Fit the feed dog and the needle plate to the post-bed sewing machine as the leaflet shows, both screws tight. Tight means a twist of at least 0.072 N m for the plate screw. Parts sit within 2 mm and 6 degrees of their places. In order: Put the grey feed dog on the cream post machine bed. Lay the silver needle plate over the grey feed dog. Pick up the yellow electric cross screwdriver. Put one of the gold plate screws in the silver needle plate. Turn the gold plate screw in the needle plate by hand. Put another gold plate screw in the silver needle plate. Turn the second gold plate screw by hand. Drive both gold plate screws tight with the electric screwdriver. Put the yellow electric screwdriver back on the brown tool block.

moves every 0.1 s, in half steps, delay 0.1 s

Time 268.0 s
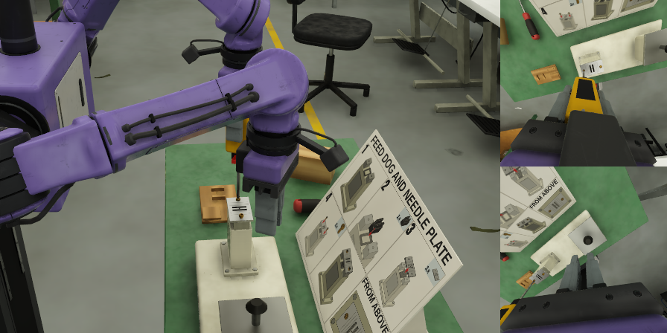C531 R509629412501600499465500406015e433586376 L498627479499600501467500406047e443558541

hold
hold
hold
L496498504498502498500
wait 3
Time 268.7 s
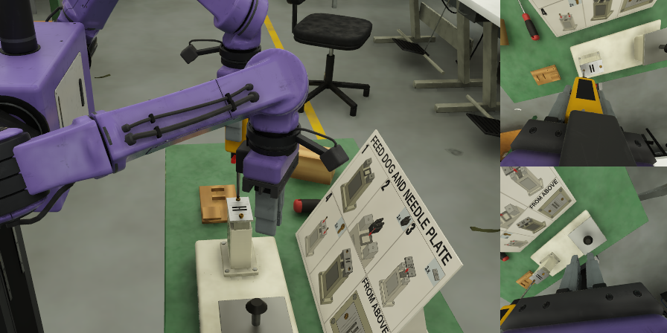C531 R509629412501600499465500406015e433586376 L498627479500600500466500406047e442557541

hold
hold
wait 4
L502498498502502502500
hold
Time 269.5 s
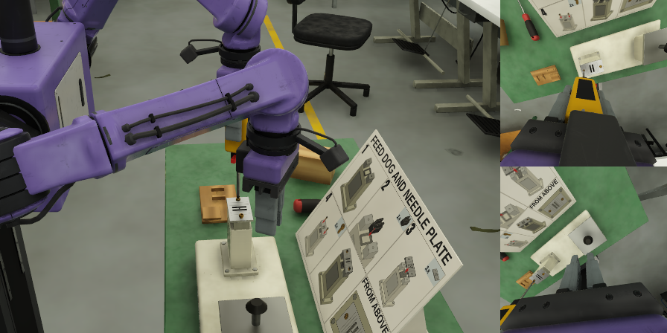C531 R509629412501600499465500406015e433586376 L498627479500600500466500406047e443557541

hold
hold
hold
hold
hold
